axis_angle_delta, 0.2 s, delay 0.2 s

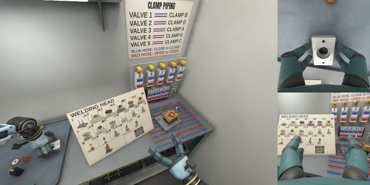R 356 -64 1011, 76 64 7, 64 -77 0, 112, tips 19 -66 131, 19 66 131, -19 66 131, -19 -66 131. L 293 547 881, 0 1 -100, 74 67 1, 64, tips 19 41 131, 19 -40 131, -19 -40 131, -19 40 131. Base. Camera 136 15 1470, 77 12 -62, 16 -99 0

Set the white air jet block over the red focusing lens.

right position: 0.0 0.0 0.0; rotation: 0.95 -0.30 0.01 0.1; thumb: 0.0 0.0 0.0; index: 0.0 0.0 0.0; middle: 0.0 0.0 0.0; ring: 0.0 0.0 0.0
left position: 0.0 0.0 -0.1; rotation: 0.09 -0.20 -0.98 0.3; gripper: 5.3; thumb: 0.0 -0.7 -0.1; index: 0.0 1.1 -0.1; middle: 0.0 1.1 -0.1; ring: 0.0 -0.9 -0.1
base: 0.0 0.0 0.0
